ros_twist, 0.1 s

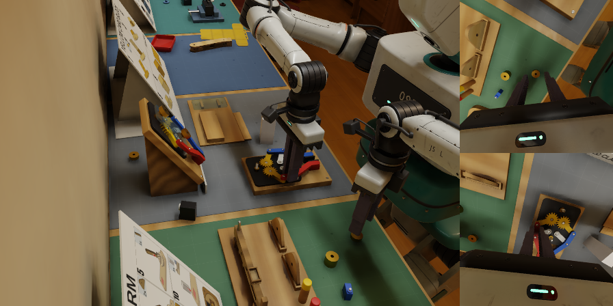R 347 -80 45, 0 0 -100, -1 -100 0, 13. L 283 112 56, 1 0 -100, -89 -45 -1, 44. Base. Camera 780 531 700, -31 -71 -64, -93 37 5

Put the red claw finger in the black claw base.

right_twist: {linear: {x: -0.010, y: 0.000, z: 0.000}, angular: {x: 0.00, y: 0.00, z: 0.00}}
right_gripper: {position: 0.000}
left_twist: {linear: {x: 0.000, y: 0.000, z: 0.000}, angular: {x: 0.00, y: 0.00, z: 0.00}}
left_gripper: {position: 0.044}
cmd_vel: {linear: {x: 0.000, y: 0.000}, angular: {z: 0.00}}
